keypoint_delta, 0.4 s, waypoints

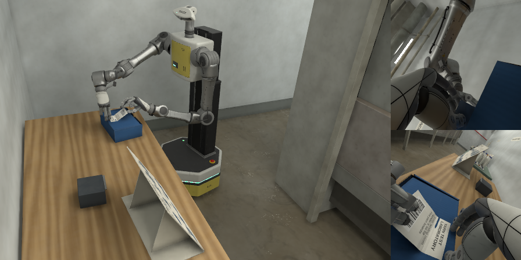R -475 913 1689, 1 100 -3, 33 -3 -94, 36, tips 14 24 134, 26 77 135, 7 77 135, -11 44 72. L -385 887 1747, -80 22 -56, 45 84 -31, 15, tips 16 -36 134, 26 -67 135, 6 -66 135, -11 -44 71. Base. Camera 1009, 2 50 87, 100 -5 0

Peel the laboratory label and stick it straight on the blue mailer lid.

R500500500500501500500501500t500500500i500500500m500500500r500500500 L517493501498496502502503499t500500500i500499500m500501500r500500500 B500500500
